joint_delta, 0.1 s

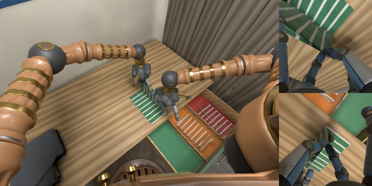R joints 63 81 -123 131 55 -78 -28, 462 -294 964, 5 -13 -99, -23 96 -14, 0, tips 0 -9 180, 115 0 177, 1 11 180, -115 0 177. L joints -1 82 -112 72 88 -58 -1, 681 -202 964, 5 -13 -99, -24 96 -14, 1, tips 0 7 178, 127 0 173, 0 -13 179, -115 0 177. Torso joints 508. Base. Head -15 57. Camera 106 -21 1739, 52 -14 -84, -26 -97 0

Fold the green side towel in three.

R470487493507476467542500t500510494i500500500m499486492r500500499 L531506484548482536523499t500492495i503500498m500513493r500500499 T498 B500500500
